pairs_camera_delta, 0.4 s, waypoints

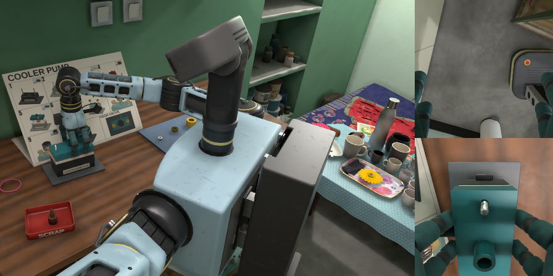R -414 22 1202, -11 83 55, 59 50 -63, 52, tips 19 -33 130, 19 35 131, -19 35 131, -19 -34 131. L -462 282 559, -11 83 55, 44 -45 77, 112, tips 19 66 131, 19 -66 131, -19 -66 131, -19 66 131. Base. Camera 811, 11 -83 -55

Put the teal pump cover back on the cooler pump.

R: position x=+0 y=+4 z=+2 rotation rx=-0.1 ry=+0.0 rz=+0.0 grip=-15 thumb thumb_x=+0 thumb_y=+12 thumb_z=-2 index index_x=+0 index_y=-21 index_z=-5 middle middle_x=+0 middle_y=-20 middle_z=-5 ring ring_x=+0 ring_y=+19 ring_z=-5 | L: position x=+0 y=+0 z=+0 | base forward=+0 left=+0 turn_left=+0.0
